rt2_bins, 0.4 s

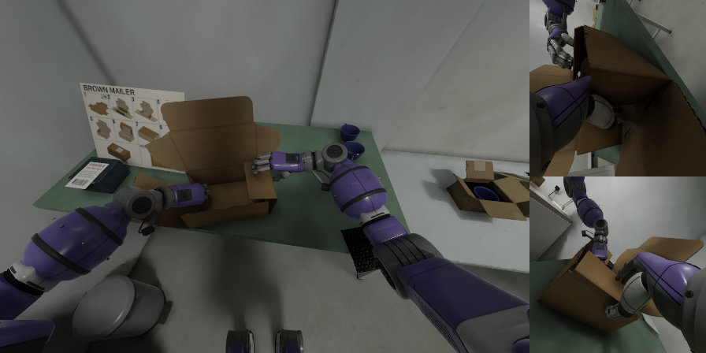R 508 0 917, 18 59 -79, -8 81 59, 58, tips 16 11 124, 21 84 125, 4 84 125, -13 85 122. L 481 232 839, 61 12 -78, -17 99 2, 0, tips 21 -43 122, 19 -55 125, 5 -50 123, -12 -47 120. Base. Head 0 51. Camera 133 0 1371, 63 0 -77, 0 -100 0

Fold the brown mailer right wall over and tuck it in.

0 126 139 124 96 116 126 88 128 122 128 128 130 128 128 129 128 128 131 128 128 128 128 128 128 128 255 128 128 128 128 128 128 128 128 128 128 128 128 128 128 128 128 128
